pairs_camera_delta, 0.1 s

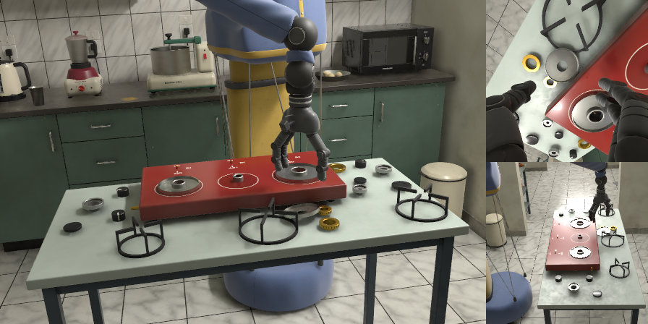R 160 17 1369, 5 94 35, -72 -21 66, 113, tips 0 -69 177, 15 67 178, -15 67 178. Base. Camera 632, -5 -94 -34

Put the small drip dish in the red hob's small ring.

position x=+0 y=+4 z=-4 rotation rx=-0.6 ry=-8.8 rz=-3.4 grip=+1 thumb thumb_x=+0 thumb_y=+0 thumb_z=+0 index index_x=+0 index_y=+0 index_z=+0 middle middle_x=+0 middle_y=+0 middle_z=+0 | base forward=+0 left=+0 turn_left=+0.0
